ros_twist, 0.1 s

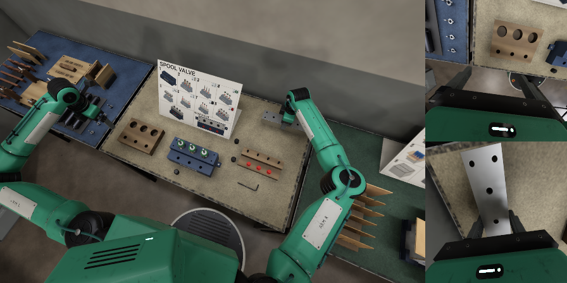R 764 -251 40, 0 0 -100, -100 8 0, 54. L 436 519 231, 0 0 -100, -10 -100 0, 110. Base. Camera 209 -113 942, 36 18 -92, 31 -95 -7

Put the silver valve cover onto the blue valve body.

right_twist: {linear: {x: 0.001, y: 0.001, z: 0.069}, angular: {x: 0.00, y: 0.00, z: 0.00}}
right_gripper: {position: 0.044}
left_twist: {linear: {x: -0.003, y: 0.001, z: 0.001}, angular: {x: 0.00, y: 0.00, z: 0.00}}
left_gripper: {position: 0.110}
cmd_vel: {linear: {x: 0.000, y: 0.000}, angular: {z: 0.00}}
